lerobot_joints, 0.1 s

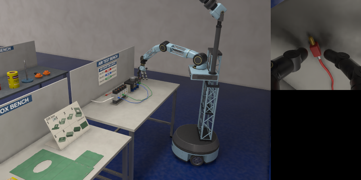R joints 31 76 -14 53 -147 -52 -5, 805 -502 30, 17 13 -98, -64 77 -1, 28, tips 0 -27 175, 30 125 157, 0 25 178, -30 124 157. Torso joints 678. Base. Camera 537 3015 1247, 9 -92 -37, -99 -10 2
{"j1.pos": 31.3, "j2.pos": 76.0, "j3.pos": -14.2, "j4.pos": 53.4, "j5.pos": -147.0, "j6.pos": -51.8, "j7.pos": -5.1, "grip.pos": 18, "thumb_x.pos": 0.0, "thumb_y.pos": -26.7, "thumb_z.pos": 175.5, "index_x.pos": 30.3, "index_y.pos": 124.8, "index_z.pos": 156.8, "middle_x.pos": 0.0, "middle_y.pos": 24.6, "middle_z.pos": 177.8, "ring_x.pos": -30.3, "ring_y.pos": 124.4, "ring_z.pos": 157.1, "t1.pos": 678.4, "forward.pos": 0.0, "left.pos": 0.0, "turn_left.pos": 0.0}

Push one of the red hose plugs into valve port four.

{"j1.pos": 31.1, "j2.pos": 76.5, "j3.pos": -14.8, "j4.pos": 53.2, "j5.pos": -146.2, "j6.pos": -51.7, "j7.pos": -5.6, "grip.pos": 18, "thumb_x.pos": 0.0, "thumb_y.pos": -26.7, "thumb_z.pos": 175.5, "index_x.pos": 30.3, "index_y.pos": 125.1, "index_z.pos": 156.9, "middle_x.pos": 0.0, "middle_y.pos": 25.3, "middle_z.pos": 177.9, "ring_x.pos": -30.3, "ring_y.pos": 123.7, "ring_z.pos": 157.6, "t1.pos": 678.4, "forward.pos": 0.0, "left.pos": 0.0, "turn_left.pos": 0.0}
